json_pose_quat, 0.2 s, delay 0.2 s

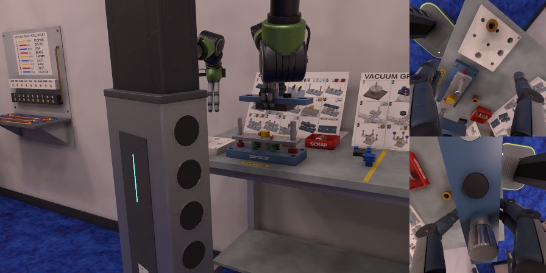R 427 113 197, -4 -1 -100, -98 -20 4, 49, tips 0 -32 145, 12 34 147, -12 34 147. L 354 336 179, 1 0 -100, 72 69 1, 126, tips 0 75 145, 12 -74 146, -12 -74 147. Base. Camera -558 -728 387, 61 76 -23, 77 -63 -5
{"right": {"position": [0.427, 0.113, 0.197], "rotation": [0.017, 0.775, -0.632, -0.015], "gripper": 0.049, "thumb": [0.000, -0.032, 0.145], "index": [0.012, 0.034, 0.147], "middle": [-0.012, 0.034, 0.147]}, "left": {"position": [0.354, 0.336, 0.179], "rotation": [0.002, 0.394, 0.919, 0.002], "gripper": 0.126, "thumb": [0.000, 0.075, 0.145], "index": [0.012, -0.074, 0.146], "middle": [-0.012, -0.074, 0.147]}, "base": [0.000, 0.000, 0.000]}

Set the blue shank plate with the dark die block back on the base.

{"right": {"position": [0.415, 0.144, 0.180], "rotation": [0.014, 0.807, -0.591, -0.013], "gripper": 0.034, "thumb": [0.000, 0.008, 0.126], "index": [0.012, -0.001, 0.135], "middle": [-0.012, -0.001, 0.135]}, "left": {"position": [0.353, 0.336, 0.179], "thumb": [0.000, 0.075, 0.146], "index": [0.012, -0.074, 0.147]}}
